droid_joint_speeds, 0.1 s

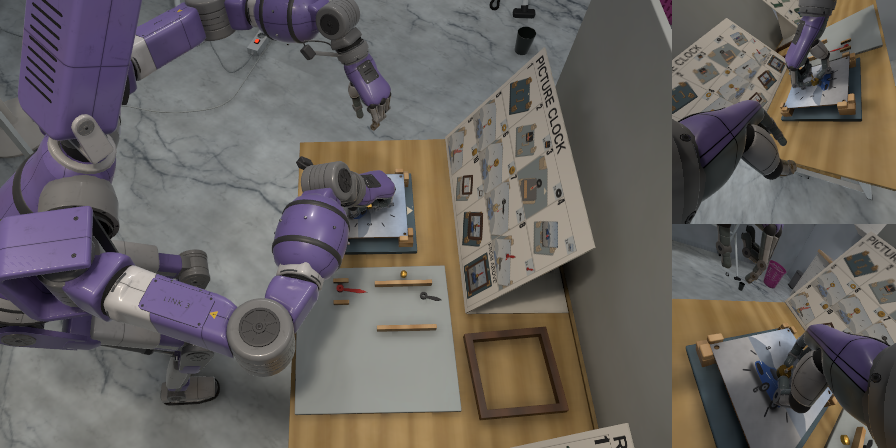R joints 121 36 -90 103 60 -63 50, 584 -41 33, 0 0 -100, 91 41 0, 7, tips 17 31 106, 18 62 107, 7 44 72, -10 40 64. L joints 114 44 -69 81 97 -68 -27, 616 151 77, 0 -1 -100, -49 87 0, 16, tips 15 -25 125, 15 -68 125, 6 -43 74, -10 -41 66. Torso joints 305. Base. Camera 441 -651 1043, 6 50 -86, 98 -18 -4

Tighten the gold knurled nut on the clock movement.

[-0.06, -0.36, 0.03, 0.11, -0.65, -1.13, 1.86, 1.00, 0.000, 0.000, 0.000, 0.002, -0.018, -0.010, 0.000, 0.000, -0.015, 0.000, 0.001, -0.025, 0.00, 0.00, 0.00, 0.00, 0.00, 0.00, 0.00, 0.84, 0.000, 0.000, 0.000, 0.000, 0.000, 0.000, 0.000, 0.000, 0.000, 0.000, 0.000, 0.000, 0.000, 0.000, 0.000, 0.00]
